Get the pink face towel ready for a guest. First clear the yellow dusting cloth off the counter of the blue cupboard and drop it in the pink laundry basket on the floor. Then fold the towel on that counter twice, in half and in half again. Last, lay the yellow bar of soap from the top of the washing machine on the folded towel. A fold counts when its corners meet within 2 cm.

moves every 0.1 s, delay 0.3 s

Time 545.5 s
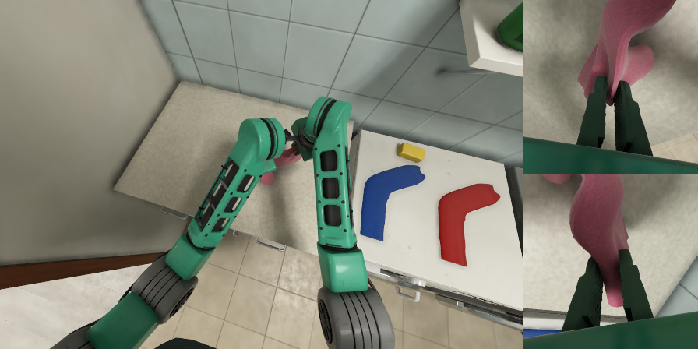C569 R527640331491596527470472591019e538602222 L497640322500596529530528409011e446616232

R511497512505517502500 L501496531506517502500
R510496511505516502500 L502497529506516502500
R509497509505514502500 L502497525505514502500
R506499506503510501500 L501499517503510501500
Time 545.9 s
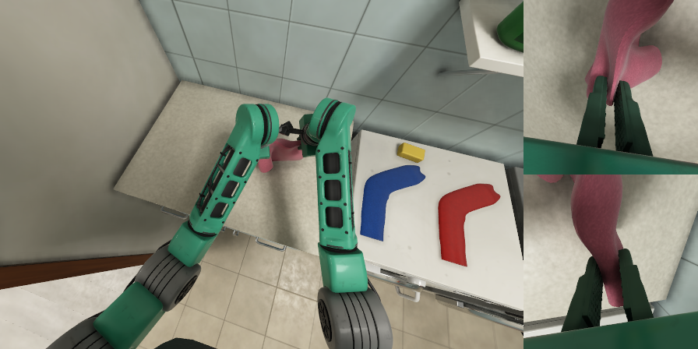C569 R531638336495593536495464593019e539604222 L497638335505593536505536407011e447615238

R504499504502505500500 L500499509502506500500
R502499502501502500500 L499500504
hold
hold
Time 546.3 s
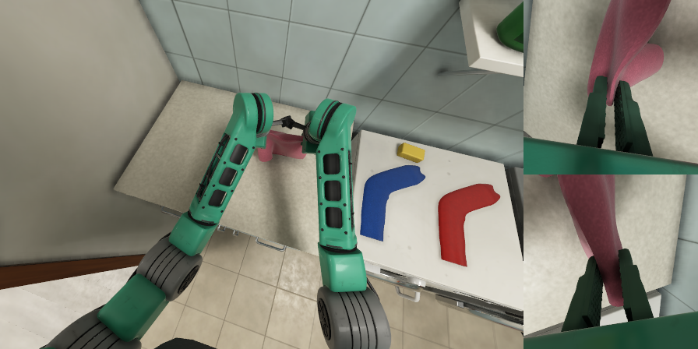C569 R534637339499591541510459591019e539605221 L498637343510591539490540409011e448613241

hold
hold
hold
hold
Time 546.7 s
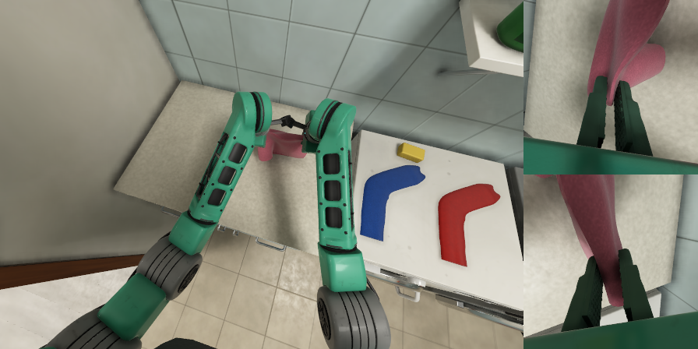C569 R534637339499591541511459591019e539605221 L498637343510591540489541409011e448613241

hold
hold
hold
hold
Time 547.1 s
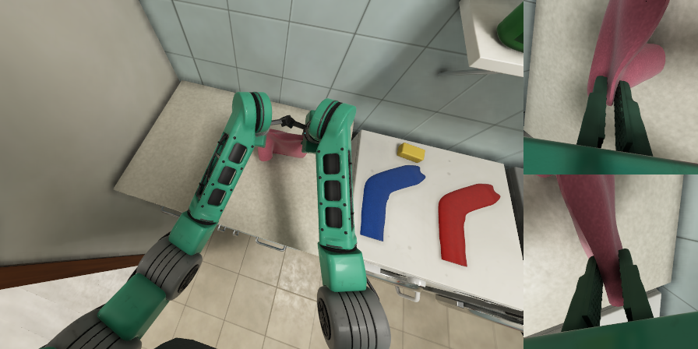C569 R534637339499591541511459591019e539605221 L498637343510591540489541409011e448613241

hold
hold
hold
hold
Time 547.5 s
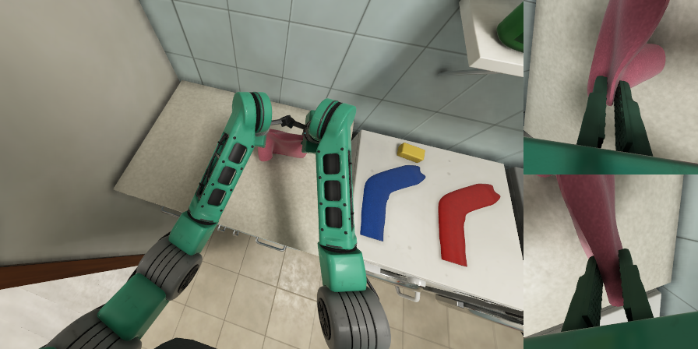C569 R534637339499591541511459591019e539605221 L498637343510591540489541409011e448613241

R500510491503500499500 L497511491504499500500
R499520482507500499500 L496520482507499500500
R497526469508500499500 L495526469508499500500
R496521465509500499500 L495521465508500499500e478519457
